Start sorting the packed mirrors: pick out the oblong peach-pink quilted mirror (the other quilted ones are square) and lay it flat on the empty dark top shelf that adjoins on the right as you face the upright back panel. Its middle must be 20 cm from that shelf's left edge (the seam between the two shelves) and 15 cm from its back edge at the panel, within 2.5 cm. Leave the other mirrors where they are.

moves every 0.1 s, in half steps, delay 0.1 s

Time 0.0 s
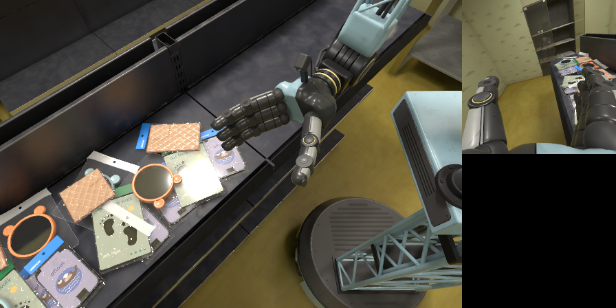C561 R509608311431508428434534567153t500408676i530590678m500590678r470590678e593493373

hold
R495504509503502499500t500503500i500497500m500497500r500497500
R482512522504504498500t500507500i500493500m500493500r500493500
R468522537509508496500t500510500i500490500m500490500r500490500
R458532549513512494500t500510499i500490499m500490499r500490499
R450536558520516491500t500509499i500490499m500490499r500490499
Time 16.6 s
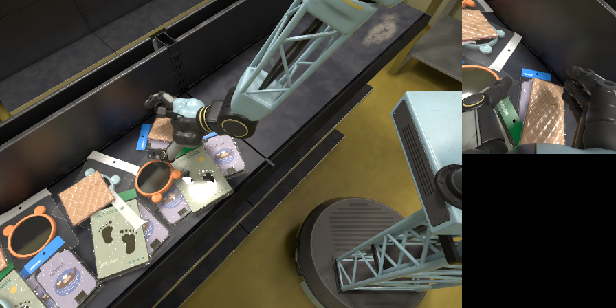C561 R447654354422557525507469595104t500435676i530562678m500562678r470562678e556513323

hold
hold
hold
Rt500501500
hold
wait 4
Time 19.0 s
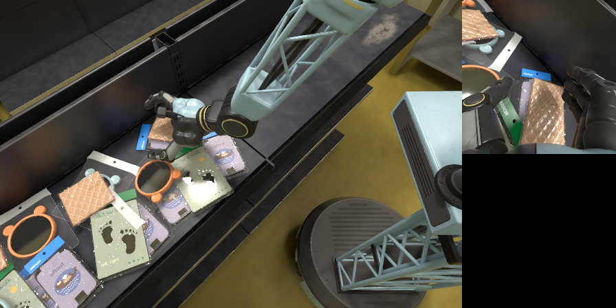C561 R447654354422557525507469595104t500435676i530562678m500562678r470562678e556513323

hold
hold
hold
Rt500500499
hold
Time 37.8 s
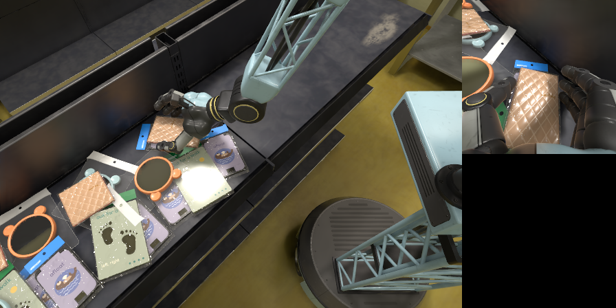C561 R451660361420558515507484598084t500443676i530550678m500550678r470555678e556515343

Rt500501500i500499500m500499500r500497500
Rt500512499i500495499m500495499r500488499
Rt500522498i500493499m500493499r500484499
Rt500524498i500489499m500489499r500483499
Rt500524497i500491499m500491499r500481499
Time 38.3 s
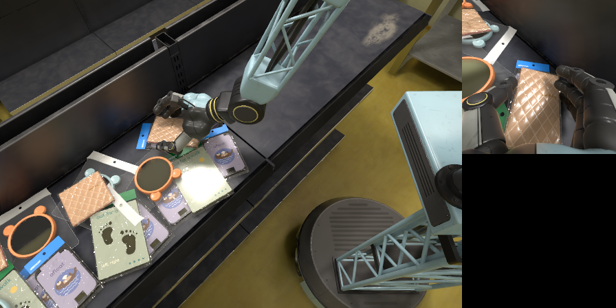C561 R451660361420558515507484598069t500447676i530539677m500539677r470556678e556515342

R502498501t500523497i500492499m500492499r500477499
Rt500522496i500494499m500494499r500475498
Rt500522496r500473498
hold
Rt500522496i500498500m500498500r500471498
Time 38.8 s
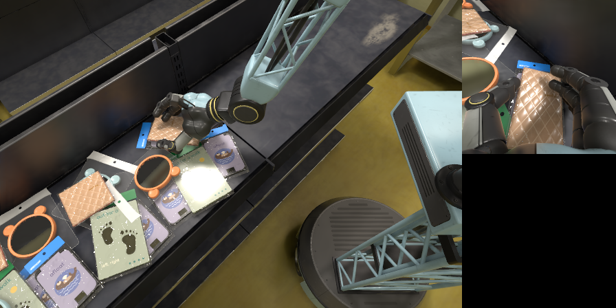C561 R451660361420558515507484598055t500451675i530529676m500529676r470560678e556515342

hold
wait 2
R500496500
R500490500
R501484498
R502480497
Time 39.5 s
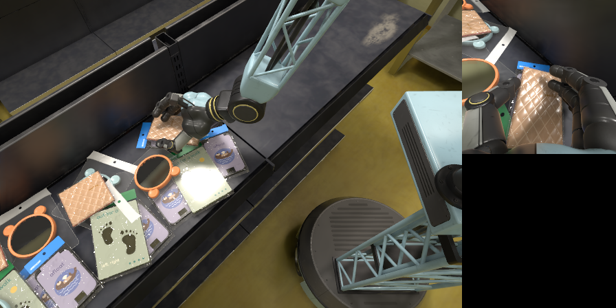C561 R451659361420558515507484598053t500452675i530528676m500528676r470561678e556515342

R502476497
R501470498e515480491
R501468498e518478490
R499468497e519478493
R499470497e517482496
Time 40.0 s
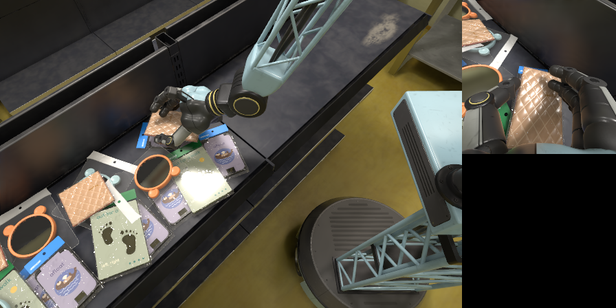C561 R451652360420558515507484598053t500452675i530528676m500528676r470561678e560510341

R500474500e514484497
Re508490498
R500494500
hold
hold
hold
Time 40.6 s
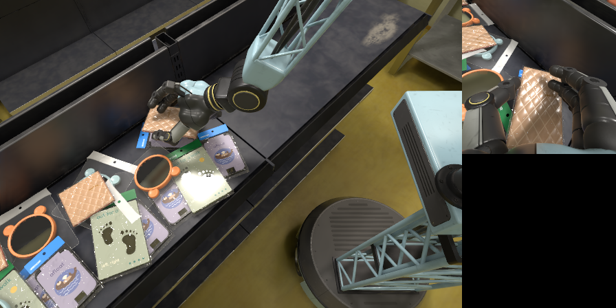C561 R451648360420558515507484598053t500452675i530528676m500528676r470561678e562507340

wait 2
R514490508500502500500
R528482520500504500500
R543474533500508500500
R554476542500512500500
R565476554500518500500e534468490
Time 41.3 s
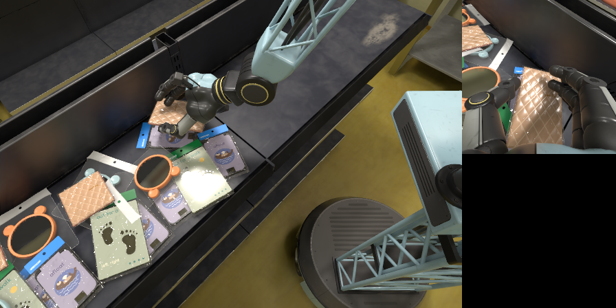C561 R457645365421558518511484598053t500452675i530528676m500528676r470561678e566504341

R577482562501522498500
R586488567501526498500
R589494569503528499500
R590498572503532499500
R590500572503532499500e513488482
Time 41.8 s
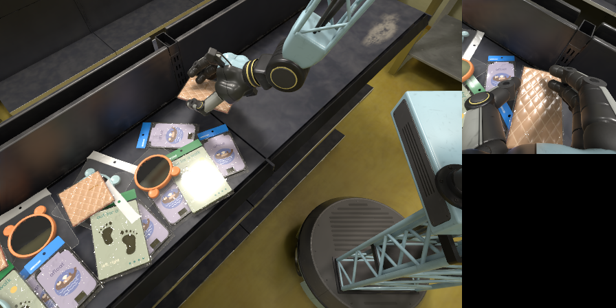C561 R477641381426558534530483594053t500452675i530527676m500527676r470561678e574497340

R589500569501532498500
R591502570501532498500
R590508572503532499500
R586518570503530499500
R578534564501526498500e477522511
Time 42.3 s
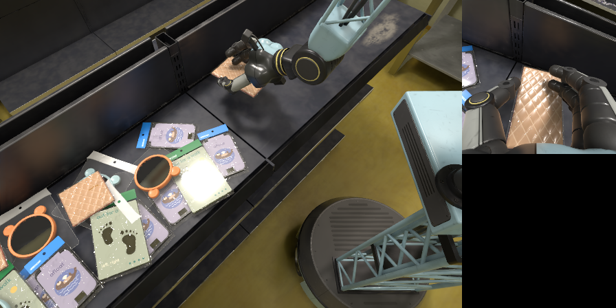C561 R500642399438558553554482582053t500452675i530527676m500527676r470561678e577494339

R567548555501522498500e463530515
R553554544503516499500e455538519
R539552531501510498500e459540524
R529542522500506500500e469532521
R519530514
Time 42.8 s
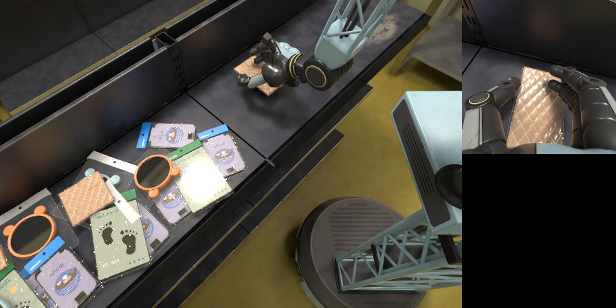C561 R514654411447558562565481574053t500452675i530527676m500527676r470561678e569501344

R512516507
hold
hold
hold
hold
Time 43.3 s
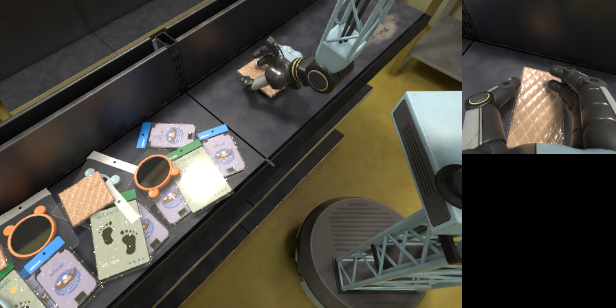C561 R516657412447557562566481573053t500452675i530527676m500527676r470561678e566504346

R500502500
R500506500
R500508500501500498500
R500510500
R501510498
R503510499
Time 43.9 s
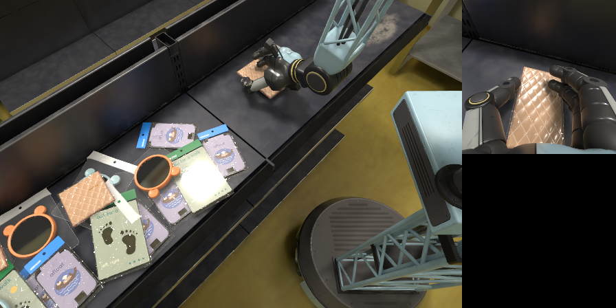C561 R516658412447558563565481573053t500452675i530527676m500527676r470561678e565506346

R502510501
R500510500
R500510500
R500510500
hold
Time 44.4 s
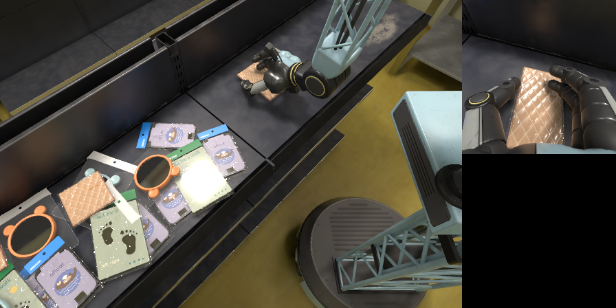C561 R516661412447557563566480573053t500452675i530527676m500527676r470561678e563508347

R502498501
R502498501
hold
hold
hold
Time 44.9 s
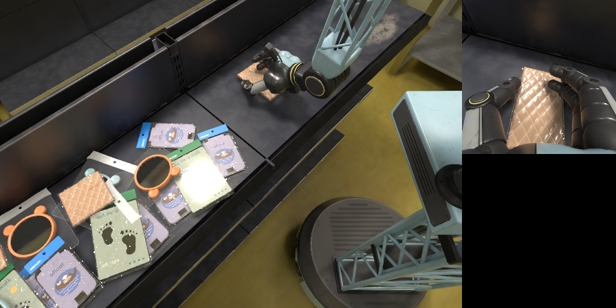C561 R516661412447558563566480573052t500452675i530527676m500527676r470561678e563508347

hold
Rt500511499r500484500
Rt500501500r500500501
Rt500499500i500501500m500501500r500501500
hold
Rt500499500i500502500m500502500r500499500
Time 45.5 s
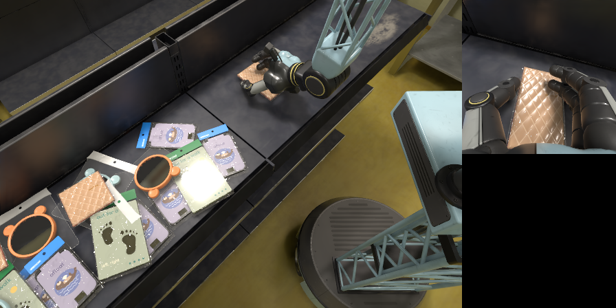C561 R516661412447558563566480573054t500451675i530528676m500528676r470564678e563508347

Rt500499500i500502500m500502500r500499500
Rt500495500i500506500m500506500r500504500
Rt500492500i500514501m500514501r500508500
Rt500489501i500521502m500521502r500510500
Rt500488501i500523502m500523502r500510500
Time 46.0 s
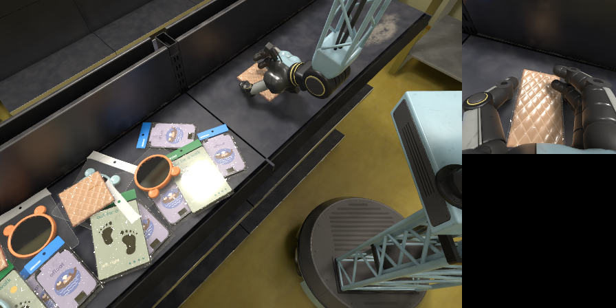C561 R516661412447558563566481573068t500446675i530538677m500538677r470569678e563508347

Rt500489500i500518501m500518501r500506500
R501502498t500490500r500502500
Rt500491499r500499499
Rt500492499r500498499
Rr500497500
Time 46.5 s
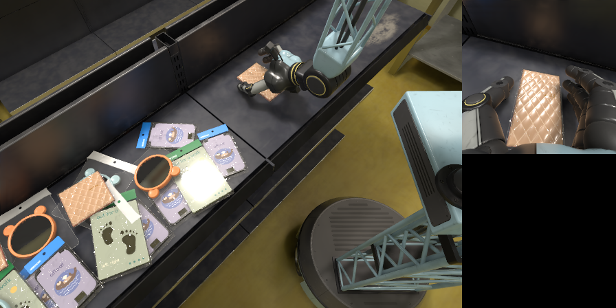C561 R516661413447557563566481573099t500437676i530559678m500559678r470575678e563508348

hold
Rr500497501
Rr500497500
Rr500497500
Rt500496500r500497500
Rt500497500r500497500
Rr500497500
Rr500497500
Rt500498500r500497500
Rr500497500
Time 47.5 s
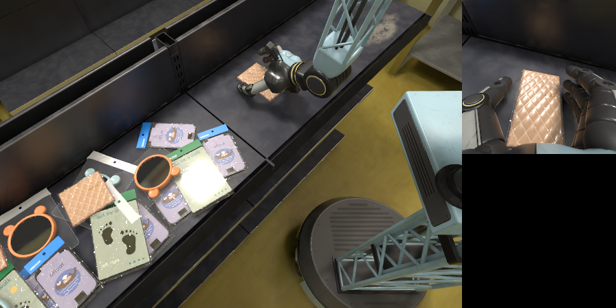C561 R516661412447557562566481573101t500435676i530559678m500559678r470566678e563508348

Rr500497500
Rt500499500r500497500
Rr500497500
Rr500497500
Rr500497500
R501496498t500499500
R502482497
R504460493t500501500
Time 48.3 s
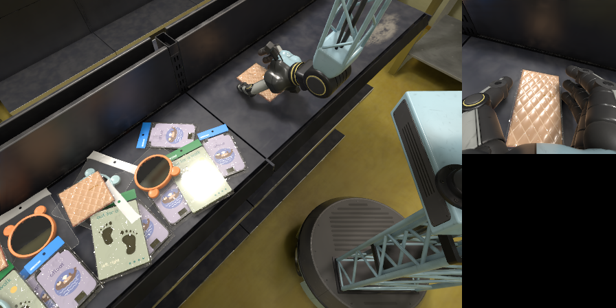C561 R516661412447558562566481573101t500435676i530559678m500559678r470561678e564508348

R511440490t500502500
R519428484t500503500
R527418475t500503500e578430461
R533418466e584432455
R535424463
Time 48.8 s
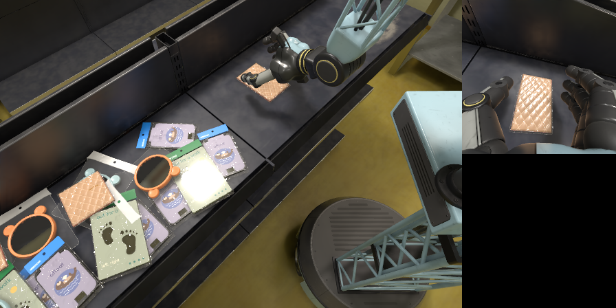C561 R519646409447558562565481573099t500437676i530559678m500559678r470560678e577495342

R531440469
R523452479
R517470484
hold
hold
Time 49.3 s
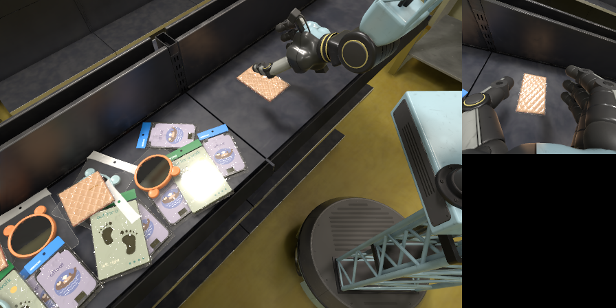C561 R526631402447558562565481573098t500438676i530559678m500559678r470560678e595483335

hold
hold
hold
hold
hold
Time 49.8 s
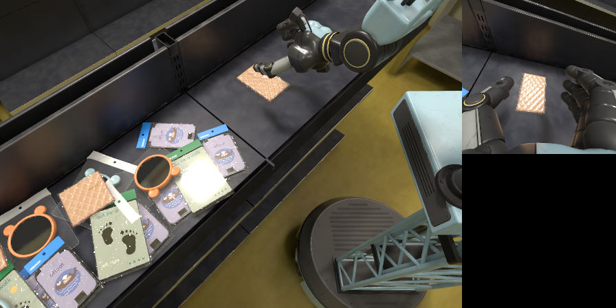C561 R526631402447558563565481573098t500438676i530559678m500559678r470560678e595483335

hold
hold
hold
hold
hold
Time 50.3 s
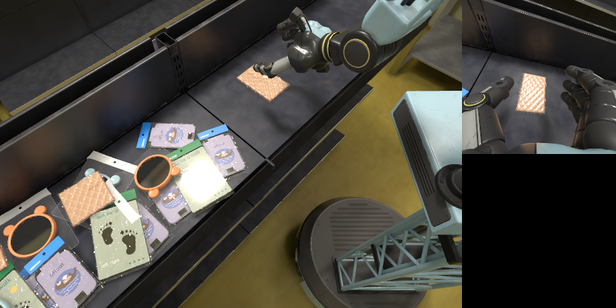C561 R526631402447558563565481573098t500438676i530559678m500559678r470560678e595483335

hold
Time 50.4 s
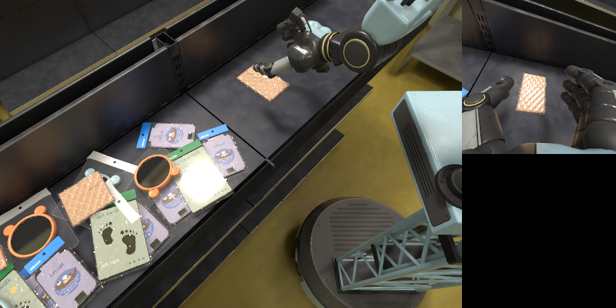C561 R526631402447558563565481573098t500438676i530559678m500559678r470560678e595483335

hold
hold
hold
hold
hold
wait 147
done
